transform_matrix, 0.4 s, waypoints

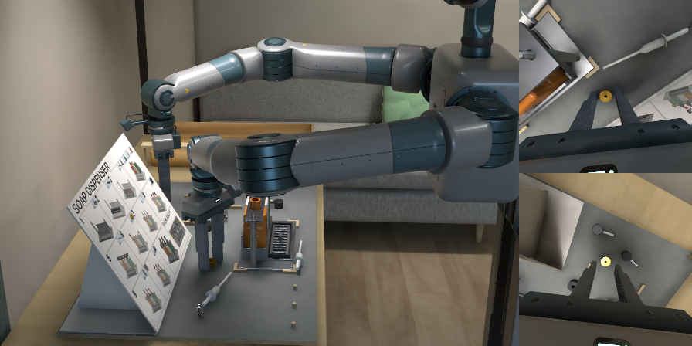R 766 -142 920, -1 0 -100, 25 -97 0, 41. L 620 104 866, -1 0 -100, 51 86 -1, 40. Base. Camera 406 1586 1661, 6 -93 -37, -100 -7 -1
right matrix: 0.967 0.253 -0.007 0.766 0.253 -0.967 0.001 -0.142 -0.007 -0.003 -1.000 0.920; gripper: 0.041
left matrix: -0.863 0.505 -0.006 0.620 0.505 0.863 -0.004 0.104 0.003 -0.006 -1.000 0.866; gripper: 0.040
base: 0.000 0.000 0.000

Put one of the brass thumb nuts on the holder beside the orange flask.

left matrix: -0.860 0.510 -0.005 0.620 0.510 0.860 0.000 0.105 0.005 -0.003 -1.000 0.866; gripper: 0.000
